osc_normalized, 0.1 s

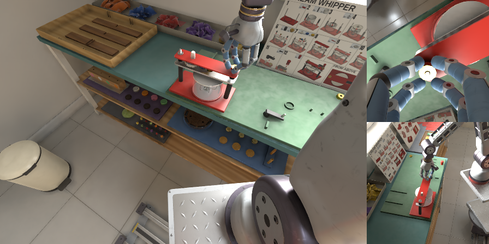R 740 -27 184, 0 -2 -100, 88 47 -1, 9, tips 19 -12 146, 18 13 146, -18 12 147, -18 -12 147. Head -5 56. Camera 301 184 534, 55 -5 -83, -9 -100 0

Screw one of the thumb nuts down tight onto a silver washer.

[0.000, 0.000, -0.007, 0.000, 0.000, -0.014, 0.97, 0.000, 0.009, 0.000, 0.000, -0.008, 0.000, 0.000, -0.010, 0.000, 0.000, 0.012, 0.000, 0.000, 0.000]
